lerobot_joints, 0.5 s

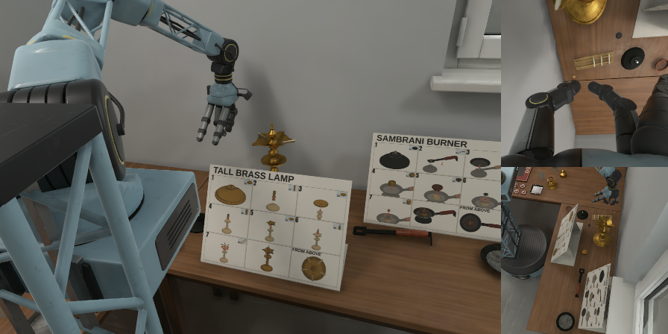R joints -30 70 -48 77 60 60 161, 865 60 271, 1 7 -100, -98 22 1, 12, tips 0 -19 176, 30 125 157, 0 16 178, -30 125 157. Torso joints 724. Camera -279 -336 805, 83 23 -50, 22 -97 -7
{"j1.pos": -29.5, "j2.pos": 69.7, "j3.pos": -48.3, "j4.pos": 76.8, "j5.pos": 59.8, "j6.pos": 59.7, "j7.pos": 161.3, "grip.pos": 8, "thumb_x.pos": 0.0, "thumb_y.pos": -18.8, "thumb_z.pos": 176.1, "index_x.pos": 30.3, "index_y.pos": 124.8, "index_z.pos": 156.9, "middle_x.pos": 0.0, "middle_y.pos": 16.5, "middle_z.pos": 178.0, "ring_x.pos": -30.3, "ring_y.pos": 124.8, "ring_z.pos": 157.0, "t1.pos": 724.2}

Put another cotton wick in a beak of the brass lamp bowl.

{"j1.pos": -32.8, "j2.pos": 73.4, "j3.pos": -45.4, "j4.pos": 77.1, "j5.pos": 56.7, "j6.pos": 56.1, "j7.pos": 154.7, "grip.pos": 8, "thumb_x.pos": 0.0, "thumb_y.pos": -18.9, "thumb_z.pos": 176.0, "index_x.pos": 30.3, "index_y.pos": 124.8, "index_z.pos": 157.0, "middle_x.pos": 0.0, "middle_y.pos": 17.0, "middle_z.pos": 178.0, "ring_x.pos": -30.3, "ring_y.pos": 124.8, "ring_z.pos": 157.1, "t1.pos": 724.2}
